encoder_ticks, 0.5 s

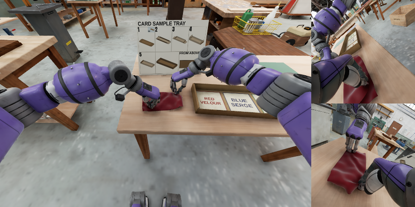R joints 103 28 -82 55 117 -71 -65, 585 -93 861, -13 5 -99, 8 100 4, 0, tips 15 37 124, 21 48 125, 6 48 126, -12 47 122. L joints 93 41 -75 105 83 -58 -28, 477 36 868, 7 1 -100, -11 99 0, 0, tips 13 -41 125, 21 -47 125, 6 -50 125, -12 -47 122. Torso joints 401. Base. Camera 171 3 1274, 62 3 -78, 4 -100 0
3219,2365,1121,2678,3379,1244,1310,0,15,37,124,21,48,125,6,48,126,-12,47,122,3103,2517,1199,3244,2996,1393,1732,0,13,-41,125,21,-47,125,6,-50,125,-12,-47,122,401,0,0,2048

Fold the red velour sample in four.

3218,2362,1120,2672,3380,1243,1307,0,19,68,109,19,28,115,5,38,120,-12,47,122,3088,2515,1195,3233,2989,1405,1719,0,19,-76,107,19,-30,116,5,-40,120,-12,-47,122,401,0,0,2048
